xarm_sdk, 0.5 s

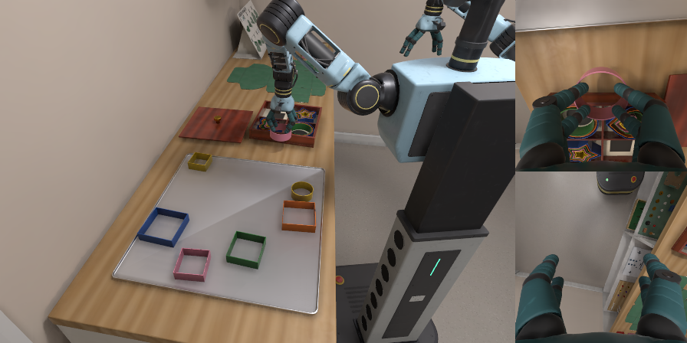R 540 -179 1161, 0 0 -100, 0 100 0, 112, tips 19 -66 131, 19 66 131, -19 66 131, -19 -66 131. L 369 390 950, -1 1 -100, 35 94 1, 34, tips 18 25 131, 19 -25 131, -19 -24 131, -19 24 131. Base. Camera -682 568 1589, 78 -6 -63, -9 -100 0
right.set_servo_cartesian([540.0, -178.9, 1161.1, -179.9, 0.0, 180.0])
right.set_gripper_position(850)
right.move_thumb(18.6, -65.9, 131.2)
right.move_index(18.6, 65.7, 131.2)
right.move_middle(-18.6, 65.7, 131.2)
right.move_ring(-18.6, -65.7, 131.2)
left.set_servo_cartesian([369.2, 390.0, 949.6, 179.6, -0.6, 159.6])
left.set_gripper_position(255)
left.move_thumb(18.3, 25.0, 130.9)
left.move_index(18.6, -24.7, 130.9)
left.move_middle(-18.6, -23.7, 130.5)
left.move_ring(-18.6, 24.2, 130.6)
base.move(0.0, 0.0, 0.0)

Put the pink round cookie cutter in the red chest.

right.set_servo_cartesian([540.4, -179.6, 1160.7, -179.9, 0.0, 180.0])
left.set_servo_cartesian([435.6, 305.2, 950.2, 180.0, 0.1, 159.7])
left.set_gripper_position(713)
left.move_thumb(21.3, 50.6, 130.9)
left.move_index(18.6, -58.3, 129.4)
left.move_middle(-18.6, -64.2, 127.6)
left.move_ring(-18.6, 55.7, 130.6)
